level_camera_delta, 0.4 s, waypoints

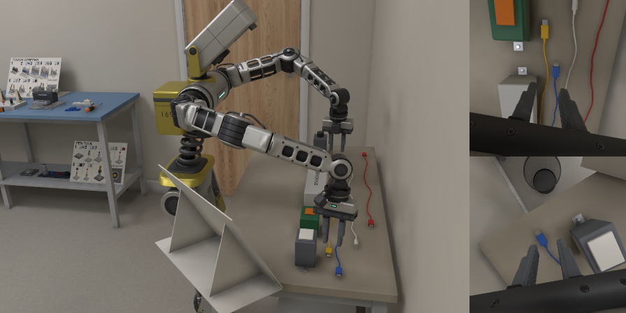R 243 697 1091, -8 99 -14, -87 0 49, 29. L 377 664 1700, 1 100 6, 91 2 -41, 34. Base. Camera 806, -1 37 93, 100 4 0

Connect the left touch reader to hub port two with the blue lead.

R529534503490467512500 L527568493500478498500 B500500500
